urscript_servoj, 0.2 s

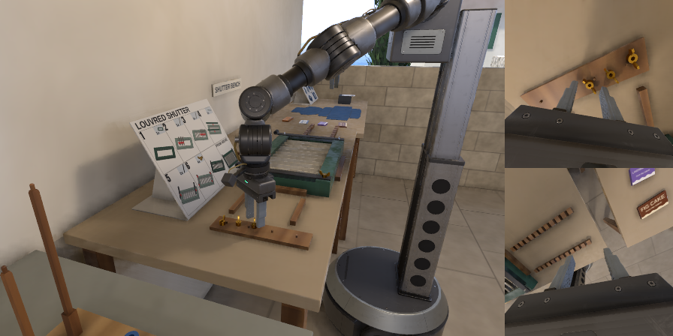R joints 96 75 -111 120 -76 -6 -29, 372 -472 240, 0 0 -100, -29 -96 0, 54. L joints 56 52 -101 23 -53 24 -57, 420 709 39, 0 0 -100, 78 -62 0, 41. Torso joints 944. Base. Camera 188 1357 446, 32 -87 -37, -94 -34 0
servoj([1.6779, 1.3090, -1.9298, 2.0991, -1.3301, -0.1046, -0.5033]) # right
rq_move(130) # right
servoj([0.9814, 0.9096, -1.7579, 0.4053, -0.9320, 0.4197, -1.0021]) # left
rq_move(160) # left
set_torso([0.944])
set_base([0.000, 0.000, 0.0000])

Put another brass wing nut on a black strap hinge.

servoj([1.6782, 1.3103, -1.9298, 2.1014, -1.3304, -0.1053, -0.5023]) # right
servoj([0.9698, 0.8737, -1.8062, 0.3420, -0.9031, 0.4765, -0.9904]) # left
set_base([0.000, 0.000, 0.0001])
